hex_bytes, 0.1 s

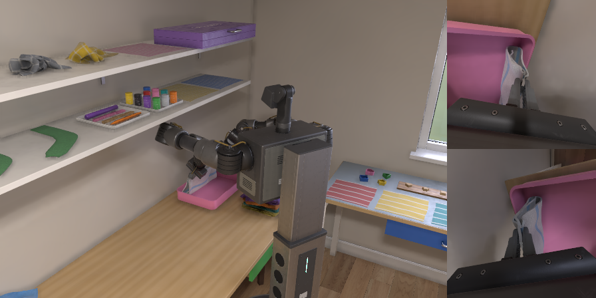R -37 1014 2261, -58 81 9, 72 56 -41, 7. L -159 1015 2046, -31 79 54, -72 -56 41, 7. Base. Camera 1152, 1 38 92, 100 -2 0

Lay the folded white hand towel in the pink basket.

80988382279E80980CF2780E78181F85B8197E3F2C800800800
